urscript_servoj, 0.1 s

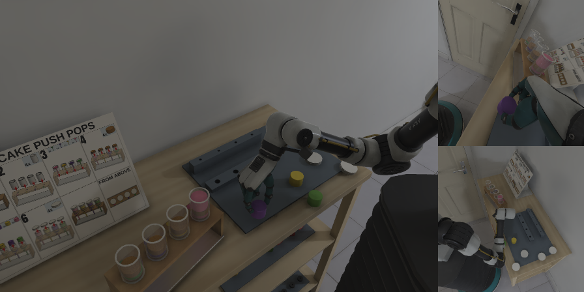R joints -3 24 122 48 -84 -12, 384 -210 91, -11 18 -98, 83 56 1, 24, tips 15 19 124, 15 72 125, 6 45 65, -10 41 58, -21 40 53. Torso joints 459. Base. Camera 484 382 803, 1 -76 -65, -100 -2 1
servoj([-0.0461, 0.4148, 2.1309, 0.8462, -1.4602, -0.2144])
rq_move(191)
set_thumb([0.015, 0.019, 0.124])
set_index([0.015, 0.072, 0.125])
set_middle([0.006, 0.045, 0.065])
set_ring([-0.010, 0.041, 0.058])
set_little([-0.021, 0.040, 0.053])
set_torso([0.459])
set_base([0.000, 0.000, 0.0000])

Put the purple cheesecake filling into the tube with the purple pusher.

servoj([0.0181, 0.4653, 2.1685, 0.9043, -1.4847, -0.1360])
rq_move(230)
set_thumb([0.016, 0.026, 0.123])
set_index([0.016, 0.064, 0.124])
set_middle([0.006, 0.044, 0.064])
set_ring([-0.010, 0.041, 0.057])
set_little([-0.021, 0.041, 0.052])
set_base([0.000, 0.000, -0.0001])
